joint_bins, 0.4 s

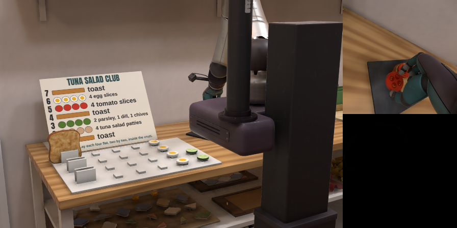R joints 25 54 5 91 24 -2 -29, 625 -192 98, 0 0 -100, 95 -31 -1, 26, tips 15 18 124, 15 73 125, 7 45 63, -10 43 56, -22 42 51. Torso joints 854. Base. Camera -831 708 529, 87 -44 -24, -45 -89 -1

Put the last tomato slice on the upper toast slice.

140 137 127 112 124 137 128 27 128 128 128 128 128 128 128 128 128 128 128 128 128 128 128 128 128 128 128
